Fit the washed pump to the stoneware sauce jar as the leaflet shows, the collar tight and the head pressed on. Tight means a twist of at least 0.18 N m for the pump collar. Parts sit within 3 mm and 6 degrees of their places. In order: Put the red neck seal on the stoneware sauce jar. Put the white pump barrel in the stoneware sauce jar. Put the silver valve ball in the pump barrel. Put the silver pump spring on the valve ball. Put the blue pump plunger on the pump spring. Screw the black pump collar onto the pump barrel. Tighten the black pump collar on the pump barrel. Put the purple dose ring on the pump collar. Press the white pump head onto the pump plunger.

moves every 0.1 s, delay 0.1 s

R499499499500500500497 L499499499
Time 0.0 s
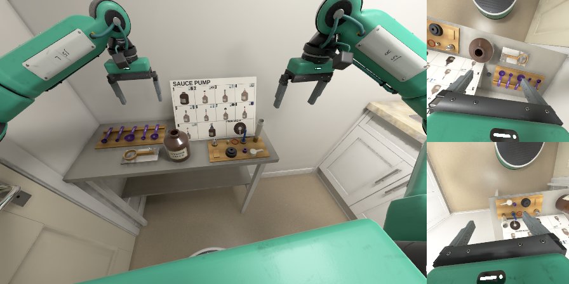C546 R566563352500600500402500483110e639548309 L440566364500600500402500483110e379544302

R497501500500502500500 L498499500
R494504502500504500495e497497503 L496500501500501500500e499495498
R490507505500507500500e495494504 L492500502500502500500e497494497
R487510507500511500493e493492506 L488499503500502500500e497493496
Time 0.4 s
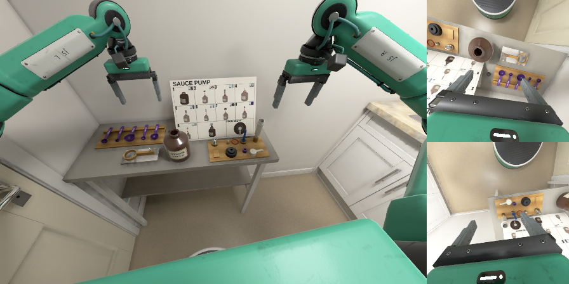C546 R565564353500600500401500487102e638547309 L439567364500600500401500484110e378543302

R483513509500513500500e492489507 L486500505500503500500e497492495
R480515511501515500493e489488509 L485499507501503500500e497489495
R480516512501516500500e487493513 L483499507501503500500e497487494
R480517512500516500493 L483499507500503500500e497486493
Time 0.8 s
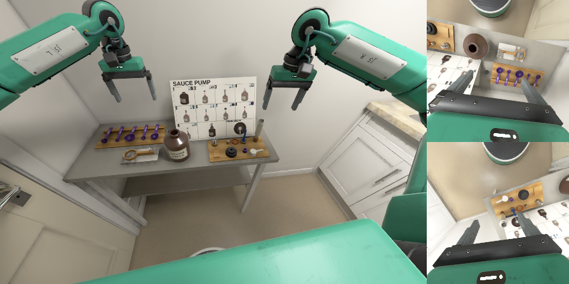C546 R557571358500600500400500508088e635543312 L433567367500600500401500488110e376539299

R480517512500516500500 L484500507500503500500e499491496
R480516512501515500493 L485499508500503500500
R481516512501516500500 L484499508500503500500
R481516512500516500493 L484499507500504500500
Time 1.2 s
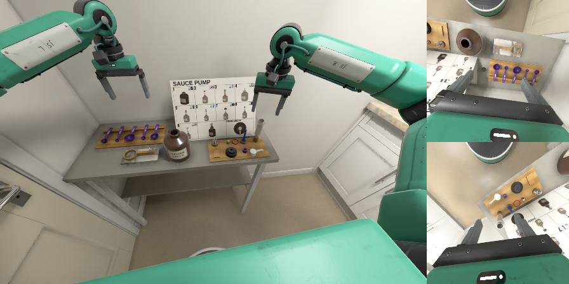C546 R549578364501600500405501532074e629543318 L426567371500600500400500493110e375535297

R481516511500515500500 L484499506500504500500
R481516512501516500493 L484500507501503500500
R481515512501516500500 L485500507501503500500
R481515512501516501494 L484500506500503500500
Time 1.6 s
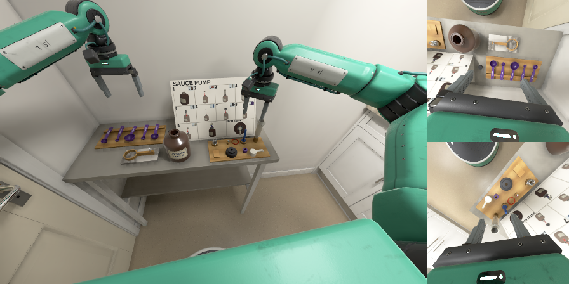C546 R541586369501600500416501554060e622545324 L420567375500600500400500498110e375536296

R482517511500515501500 L484500506500503500500
R485520511500514500500e484504511 L484500507500503500500
R489526511501512500500 L484499507500503500500
R492534510501510500497 L484499507500503500500
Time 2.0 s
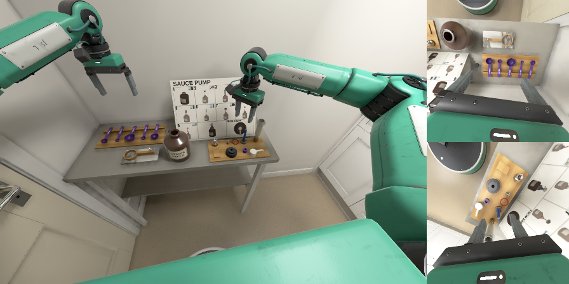C546 R534593374501600499428501570054e615547329 L414567378500600500400500502110e375536296

R496536508500509500500 L486499506501503500500
R497533507500508500500 L487499505501503501500
R498528506501506500500 L489499504500502501500
R498520504501504501500 L492499503500502500500
